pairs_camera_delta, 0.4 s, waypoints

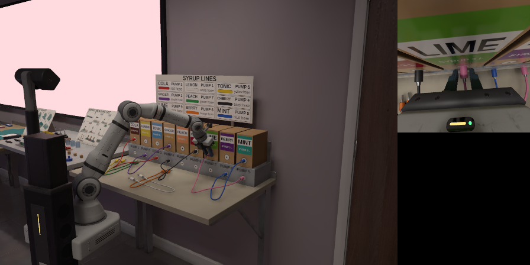R 59 123 1912, 34 74 58, 78 12 -61, 27. Base. Camera 639, 0 -98 -20

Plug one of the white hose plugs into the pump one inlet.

position x=-50 y=-38 z=-32 rotation rx=-0.4 ry=-3.4 rz=-0.1 | base forward=+0 left=+0 turn_left=+0.0
